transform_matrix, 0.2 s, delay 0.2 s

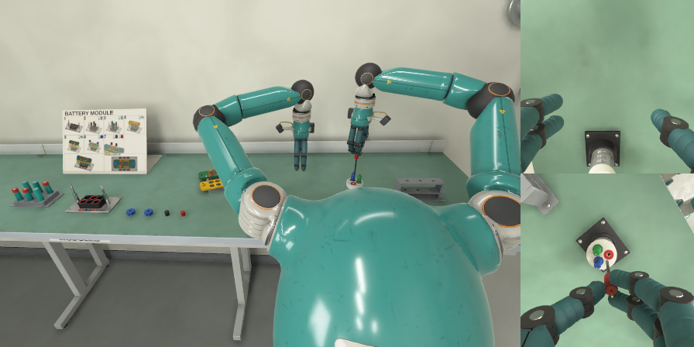R 461 -27 222, 0 0 -100, -85 52 0, 1, tips 0 -10 145, 12 10 146, -12 8 147. L 469 159 177, 0 0 -100, 100 1 0, 85, tips 0 52 146, 12 -50 146, -12 -50 146. Camera -411 143 645, 84 16 -51, 15 -99 -5
right matrix: -0.524 -0.852 0.002 0.461 -0.852 0.524 0.002 -0.027 -0.002 0.000 -1.000 0.222; gripper: 0.001; thumb: 0.000 -0.010 0.145; index: 0.012 0.010 0.146; middle: -0.012 0.008 0.147
left matrix: -0.005 1.000 0.001 0.469 1.000 0.005 -0.002 0.159 -0.002 0.001 -1.000 0.177; gripper: 0.085; thumb: 0.000 0.052 0.146; index: 0.012 -0.050 0.146; middle: -0.012 -0.050 0.146

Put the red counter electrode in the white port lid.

right matrix: -0.524 -0.852 0.002 0.461 -0.852 0.524 0.003 -0.028 -0.004 0.000 -1.000 0.201; gripper: 0.000; thumb: 0.000 -0.005 0.143; index: 0.012 0.005 0.144; middle: -0.012 0.004 0.145
left thumb: 0.000 0.052 0.145; index: 0.012 -0.051 0.146; middle: -0.012 -0.051 0.146
